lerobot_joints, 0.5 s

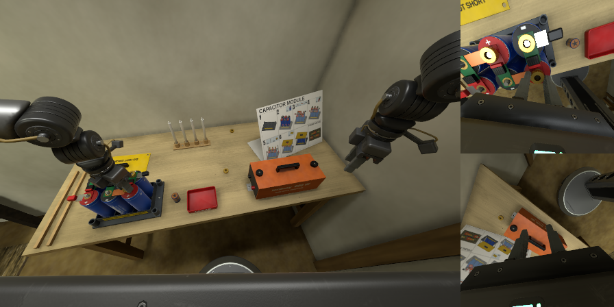R joints 134 54 -125 129 -77 20 99, 405 -369 299, 0 0 -100, -87 49 0, 37. L joints 117 56 -128 132 -69 1 141, 389 365 189, 0 0 -100, -34 -94 0, 26. Torso joints 803. Base. Camera 127 0 675, 65 -1 -76, -1 -100 0
{"right_j1.pos": 133.7, "right_j2.pos": 54.5, "right_j3.pos": -125.3, "right_j4.pos": 129.0, "right_j5.pos": -76.6, "right_j6.pos": 19.7, "right_j7.pos": 98.7, "right_grip.pos": 33, "left_j1.pos": 117.3, "left_j2.pos": 55.6, "left_j3.pos": -128.3, "left_j4.pos": 131.8, "left_j5.pos": -68.7, "left_j6.pos": 1.4, "left_j7.pos": 141.4, "left_grip.pos": 24, "t1.pos": 802.6, "forward.pos": 0.0, "left.pos": 0.0, "turn_left.pos": 0.0}

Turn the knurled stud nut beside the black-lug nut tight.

{"right_j1.pos": 133.8, "right_j2.pos": 54.6, "right_j3.pos": -125.4, "right_j4.pos": 129.0, "right_j5.pos": -76.6, "right_j6.pos": 19.7, "right_j7.pos": 98.6, "right_grip.pos": 33, "left_j1.pos": 117.2, "left_j2.pos": 55.4, "left_j3.pos": -128.2, "left_j4.pos": 131.7, "left_j5.pos": -68.8, "left_j6.pos": 1.5, "left_j7.pos": 71.2, "left_grip.pos": 0, "t1.pos": 802.5, "forward.pos": 0.0, "left.pos": 0.0, "turn_left.pos": 0.0}
